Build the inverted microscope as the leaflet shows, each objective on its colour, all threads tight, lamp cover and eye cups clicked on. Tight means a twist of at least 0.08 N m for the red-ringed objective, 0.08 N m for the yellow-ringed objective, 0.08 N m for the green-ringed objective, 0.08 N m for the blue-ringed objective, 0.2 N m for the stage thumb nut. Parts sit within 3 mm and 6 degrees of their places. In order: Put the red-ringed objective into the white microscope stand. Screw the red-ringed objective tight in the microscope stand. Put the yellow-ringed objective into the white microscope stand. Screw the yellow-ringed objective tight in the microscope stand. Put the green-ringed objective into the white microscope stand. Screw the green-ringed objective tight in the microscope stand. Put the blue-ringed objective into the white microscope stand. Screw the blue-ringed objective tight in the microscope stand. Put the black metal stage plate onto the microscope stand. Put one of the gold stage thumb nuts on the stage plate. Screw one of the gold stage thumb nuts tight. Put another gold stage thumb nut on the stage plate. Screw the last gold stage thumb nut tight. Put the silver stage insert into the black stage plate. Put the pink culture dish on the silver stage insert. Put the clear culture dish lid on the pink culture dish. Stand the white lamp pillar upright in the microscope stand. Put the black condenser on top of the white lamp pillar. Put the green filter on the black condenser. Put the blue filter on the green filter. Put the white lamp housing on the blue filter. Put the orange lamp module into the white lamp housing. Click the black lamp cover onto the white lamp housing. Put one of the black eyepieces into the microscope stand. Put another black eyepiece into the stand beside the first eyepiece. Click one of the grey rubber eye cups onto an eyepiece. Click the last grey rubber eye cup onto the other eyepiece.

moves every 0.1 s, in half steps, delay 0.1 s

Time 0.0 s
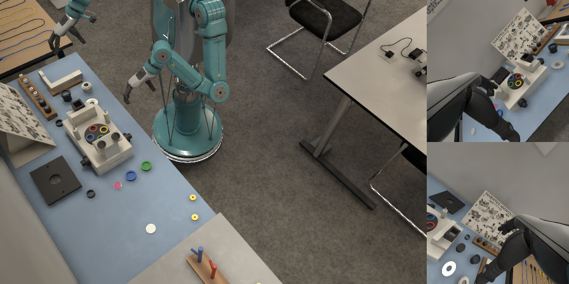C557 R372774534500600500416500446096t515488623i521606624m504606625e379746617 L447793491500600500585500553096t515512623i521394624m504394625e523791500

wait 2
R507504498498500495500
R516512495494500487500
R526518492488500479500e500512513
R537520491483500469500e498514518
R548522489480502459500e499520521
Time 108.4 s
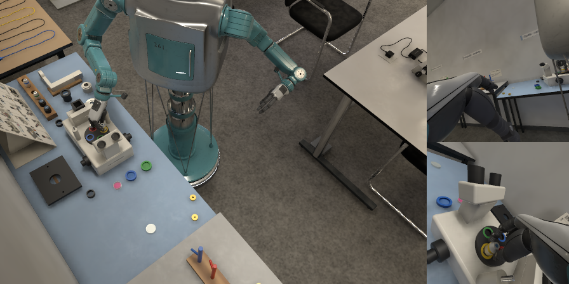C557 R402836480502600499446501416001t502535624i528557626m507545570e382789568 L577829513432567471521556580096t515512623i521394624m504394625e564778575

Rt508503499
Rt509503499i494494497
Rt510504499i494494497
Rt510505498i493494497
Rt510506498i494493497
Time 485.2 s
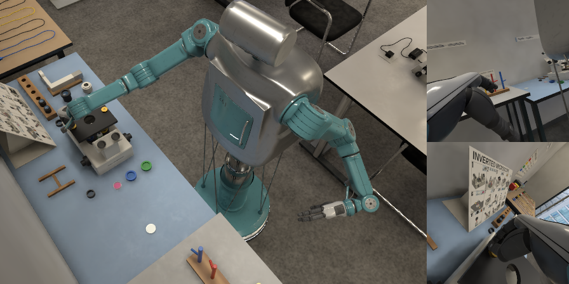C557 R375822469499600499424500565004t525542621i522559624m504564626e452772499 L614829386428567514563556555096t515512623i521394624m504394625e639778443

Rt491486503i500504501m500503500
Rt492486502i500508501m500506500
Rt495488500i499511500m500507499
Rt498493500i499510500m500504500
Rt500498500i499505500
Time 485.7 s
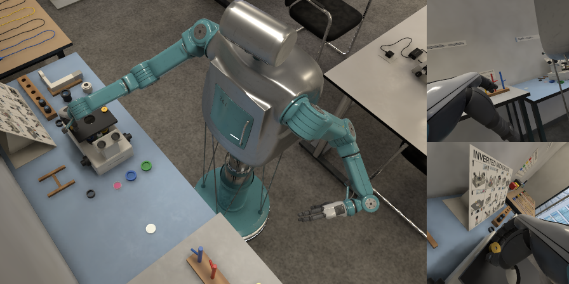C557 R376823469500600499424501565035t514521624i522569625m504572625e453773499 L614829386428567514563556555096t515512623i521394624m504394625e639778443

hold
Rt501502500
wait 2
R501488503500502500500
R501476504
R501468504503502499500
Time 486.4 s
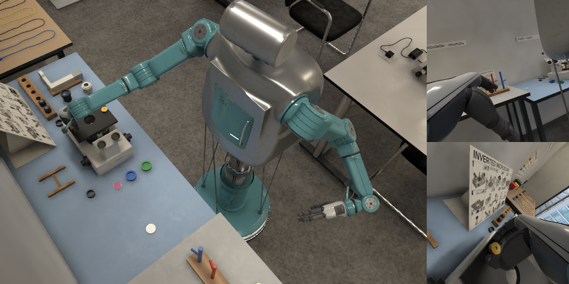C557 R376821469500600499424500566036t515521624i521573625m504572626e452773500 L614829386428567514563556555096t515512623i521394624m504394625e639778443

R499464502
R500456500
R499456502
R499470502
hold
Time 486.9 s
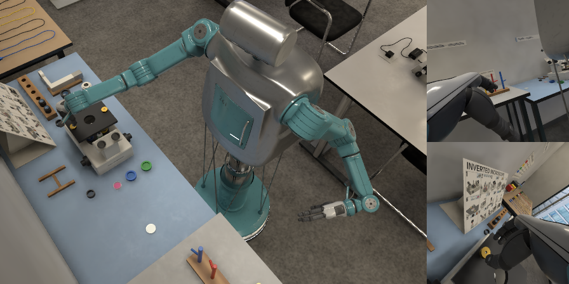C557 R376812469500600500425500566036t515521624i521573625m504572626e451771500 L614829386428567514563556555096t515512623i521394624m504394625e639778443

hold
hold
B503497500
B513490499
B525480498
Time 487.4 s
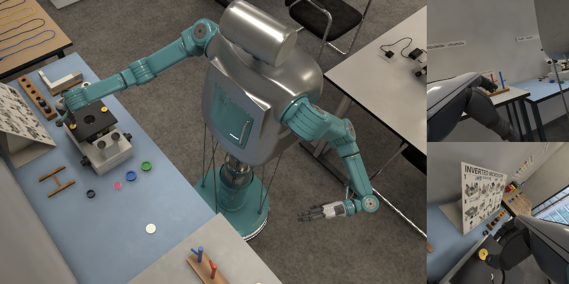C557 R374809470500600500425500566036t515521624i521573625m504572626e448770500 L612830386427567514562556555096t515512623i521394624m504394625e636778443

B533474498
B533474498
B526479499
B513489499
hold
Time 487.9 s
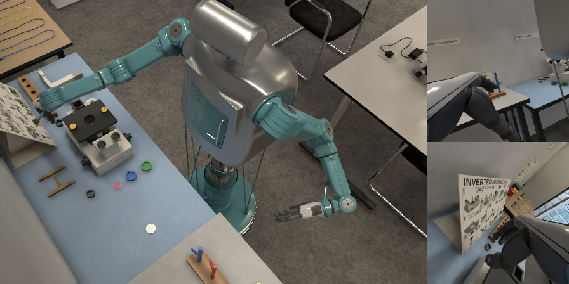C557 R354811470501600500425501567036t515521624i521573625m504572626e429770500 L591829385428568515563555554096t515512623i521394624m504394625e617778442

hold
hold
hold
hold
hold
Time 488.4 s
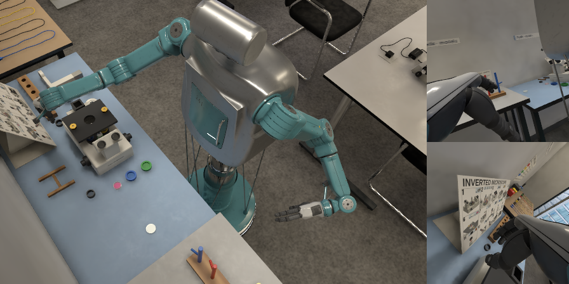C557 R355810470500600500425500567036t515521624i521573625m504572626e430770500 L592829385428567515563556554096t515512623i521394624m504394625e617778442

hold
hold
R511500531500492500500t500499500i500501500m500501500
R523496563500484500500t500493500i500507500m500507500
R533494589500478500500t500487500i500512500m500513500
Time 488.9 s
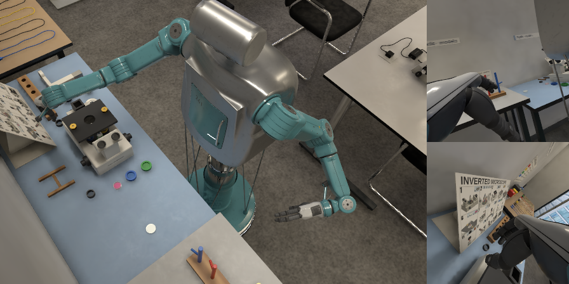C557 R357810477500600500422500562039t515520624i521574626m504574626e432773509 L592830384428567515563556554096t515512623i521394624m504394625e617778442

R536496599498474499500t500483501i500516500m500517500
R537504601500468500500t500486501i500513500
R538516600501466498500t500492500
R538532598501466498500
R539544596500466500500e563472619
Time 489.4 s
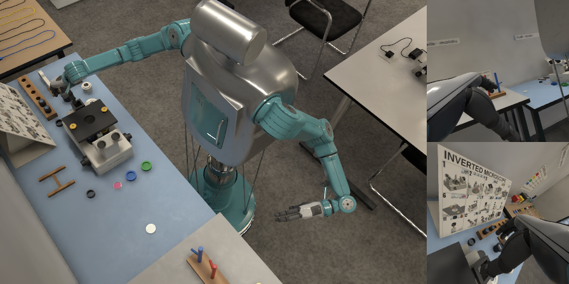C557 R367813503500600500407500538073t515503625i521591626m504591626e444774543 L593829385428567515563556554096t515512623i521394624m504394625e617778442

R535556588500466500500m500501500
R531568582501466498500
R527580577501466498500
R523588569498468499500
R518592559498470499500
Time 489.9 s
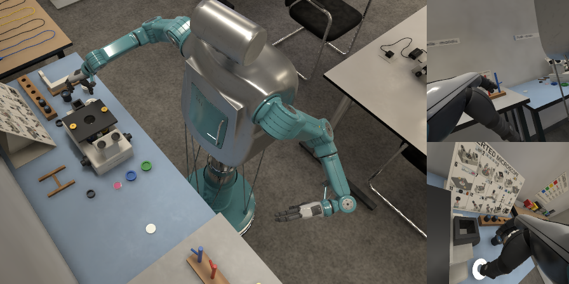C557 R375832524501600500400501507073t515503624i521591626m504591626e459769562 L593829385428567515563556554096t515512623i521394624m504394625e617778442

R513590549500474500500
R507574536500480500500
R505556523500486500500
R501530511499492502500
hold
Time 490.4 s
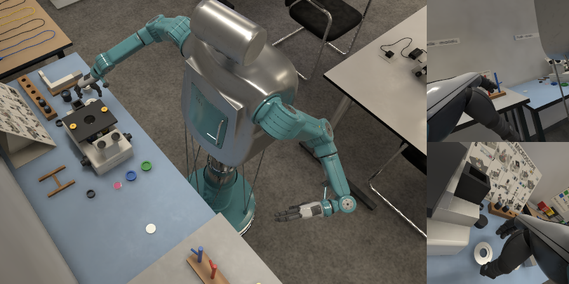C557 R377849532501600500401501490073t515503624i521591626m504591626e461769563 L593829385428567515563556554096t515512623i521394624m504394625e617778442

hold
hold
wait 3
R496520501
R491538501
R493544502
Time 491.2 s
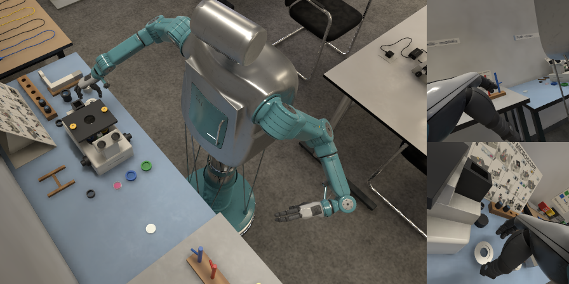C557 R376852532500600500401500490073t515503624i521591626m504591626e460772560 L593829385428567515563556554096t515512623i521394624m504394625e617778442

R496540501
R499534502
R499528502502500501500
R502522501
R500516500
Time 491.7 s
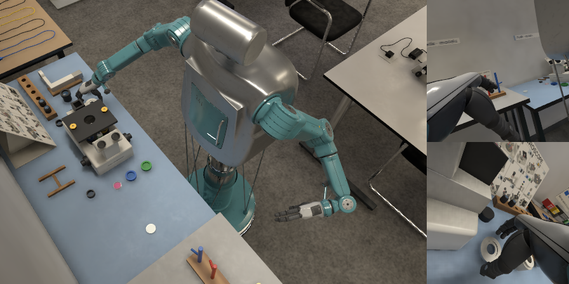C557 R376860533500600500401500490073t515503624i521591626m504591626e459775556 L593829385428567515563556554096t515512623i521394624m504394625e617778442

R500510500
hold
hold
hold
Rt500505500i500496500m500495500
hold
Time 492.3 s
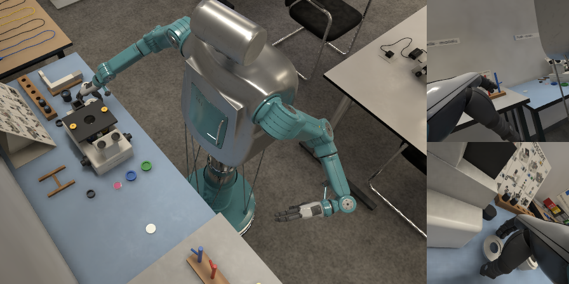C557 R376863533500600500401500490072t515503624i521591626m504591626e459777554 L593829385428567515563556554096t515512623i521394624m504394625e617778442

Ri500496500
Rt500504500i500496500m500495500
Rt500504500i500496500m500495500
Rt500504500i500496500m500495500
Rt500504500i500495500m500495500
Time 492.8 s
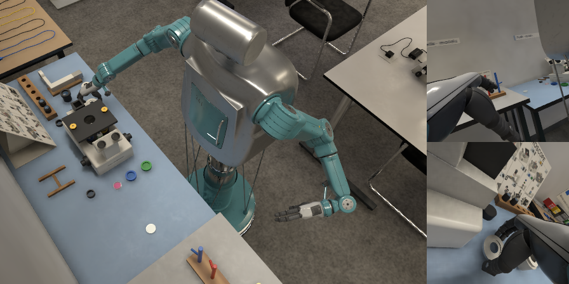C557 R376863533500600500401500490058t515510624i521584626m504583626e459777555 L593829385428567515563556554096t515512623i521394624m504394625e617778442

Rt500504500m500494500
Rt500504500i500495500m500494500
Rt500499500i500495500m500500499
Ri499500500m500499499
Rt500506500i500498500m500497499
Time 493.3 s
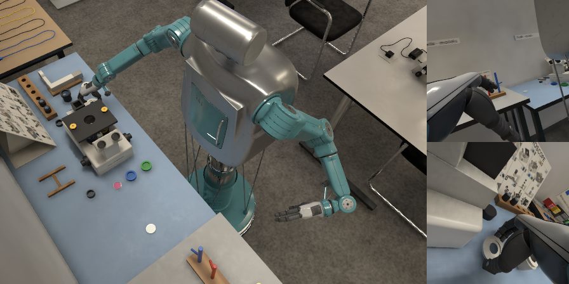C557 R376863533500600500401500490054t515510624i521580626m504579625e459777554 L593829385428567515563556554096t515512623i521394624m504394625e617778442

Rt501512499i500496499m500495499
Rt501516498i500492499m500495499
Rt501514498
R500496500t500514498i499492499m501493499
R500482500
R498466499
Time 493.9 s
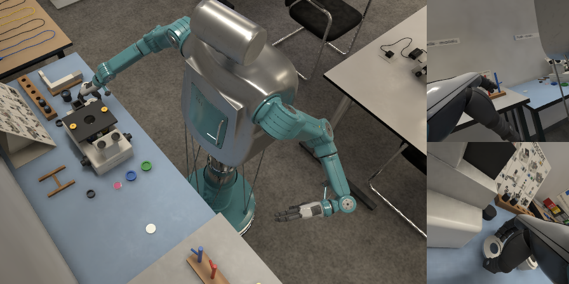C557 R376861533500600500401500490050t515513624i521579625m504578625e459776555 L593829385428567515563556554096t515512623i521394624m504394625e617778442

R497450501500504500500
R495436502500508500500
R496420501501510498500e501460534
R498406495501512498500
R508402484498514499500
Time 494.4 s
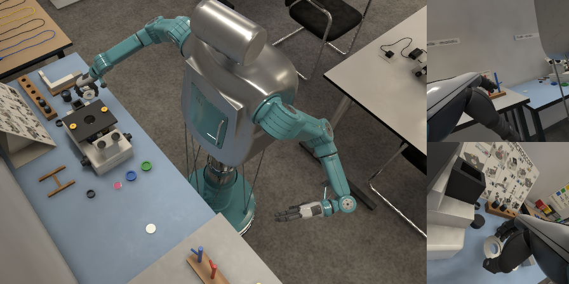C557 R375842533501600501400501497050t515513624i521579625m504578625e460768563 L593829385428567515563556554096t515512623i521394624m504394625e617778442

R516404472498516499500
R523410457500516500500
R528418444500516500500
R532430431501516498500
R534440421501518498500e470504481
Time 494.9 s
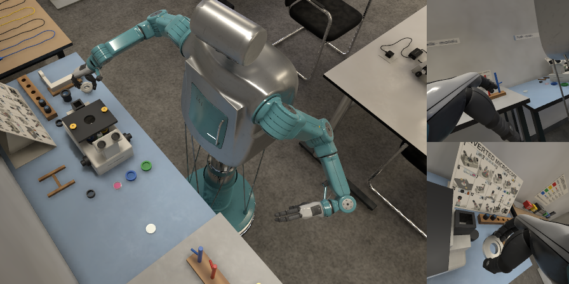C557 R381820520500600500401500512050t515513624i521579625m504578625e461765566 L593829385428567515563556554096t515512623i521394624m504394625e617778442

R530456411500518500500
R529472404500516500500
R526488399501516498500
R522502398499514497500
R517516402498514499500
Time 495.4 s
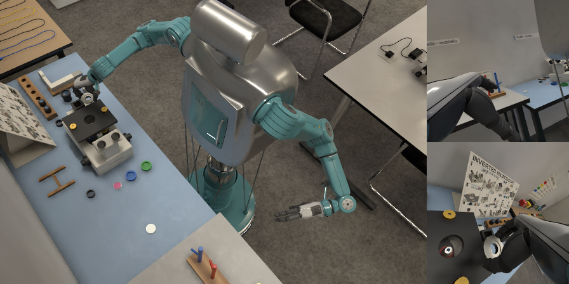C557 R389813495501600500404501527050t515513624i521579625m504578625e450773551 L593829385428567515563556554096t515512623i521394624m504394625e617778442

R513528413500512500500
R507534437500508500500
R502534463498504499500
R501522484498502499500
hold
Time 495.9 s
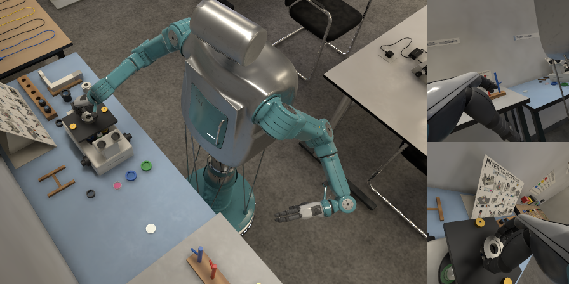C557 R390821481501600500406501534050t515513624i521579625m504578625e448782536 L593829385428567515563556554096t515512623i521394624m504394625e617778442

hold
hold
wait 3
R499502502497500501500
R500506506492500506500
R500506506489500507500
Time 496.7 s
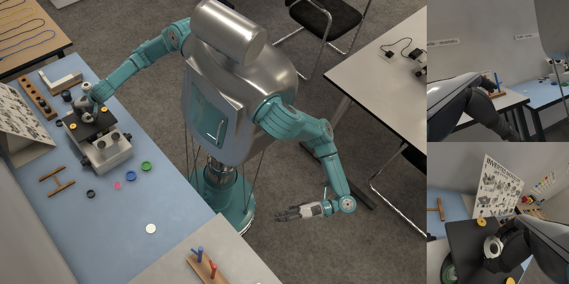C557 R390821481500600498406501534050t515513624i521579625m504578625e449782537 L593829385428567515563556554096t515512623i521394624m504394625e617778442

R501506504
R501504503
R501502503
R499502502503500499500
R500504500510500497500
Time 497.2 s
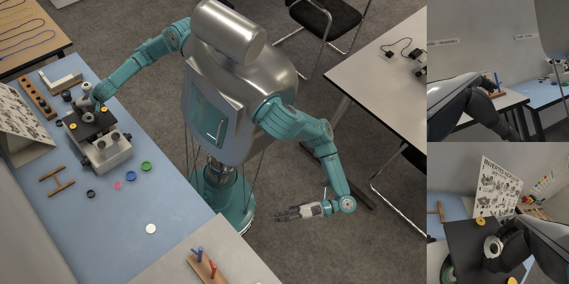C557 R390822482497600494406499534050t515513624i521579625m504578625e451782540 L593829385428567515563556554096t515512623i521394624m504394625e617778442

R499504496512500496500
R499504496512500496500
R499504496510500497500
R501506498505500498500
R500506500
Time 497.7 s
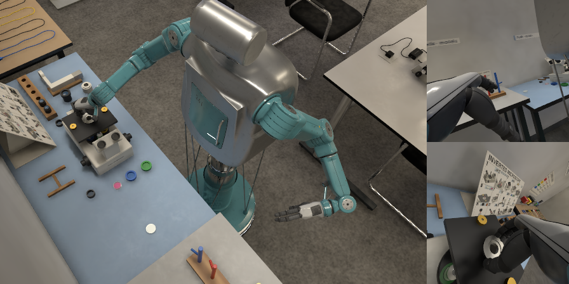C557 R390823481500600503406499534050t515513624i521579625m504578625e449783536 L593829385428567515563556554096t515512623i521394624m504394625e617778442

hold
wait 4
R500502500
R500498500
R501498503491500501500
R501498504477500505500e516494535
